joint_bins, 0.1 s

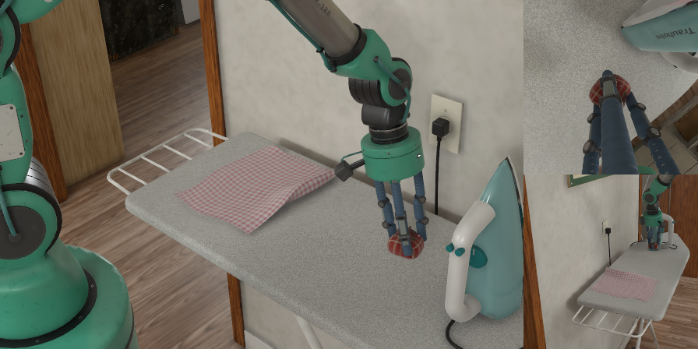R joints 22 2 49 90 -21 35 -10, 593 -296 955, 0 -22 -97, 8 -97 22, 41. Torso joints 151. Camera -362 -940 1845, 58 61 -55, 70 -71 -6

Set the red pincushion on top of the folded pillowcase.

120 125 128 131 128 130 136 78 128
